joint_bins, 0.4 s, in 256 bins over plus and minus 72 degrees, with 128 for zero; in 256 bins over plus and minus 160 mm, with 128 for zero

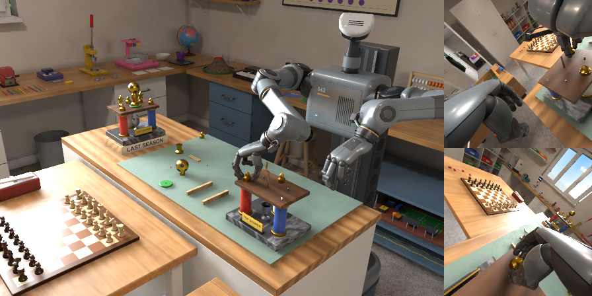R joints 100 13 -91 62 79 -105 134, 644 25 174, 1 -3 -100, 35 -94 3, 30, tips 17 24 123, 26 70 124, 6 70 125, -13 40 67. L joints 76 99 -70 119 89 -53 28, 581 313 251, 0 0 -100, -97 26 0, 35, tips 17 -21 123, 26 -72 124, 6 -72 124, -13 -40 66. Torso joints 564. Base. Camera 1521 832 799, -63 -66 -40, -73 68 2

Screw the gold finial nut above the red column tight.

127 160 124 175 103 167 84 80 128 128 128 128 128 128 128 128 128 128 128 128 128 128 128 128 128 128 128 92 128 128 128 128 128 128 128 128 128 128 128 128 127 128 128 128
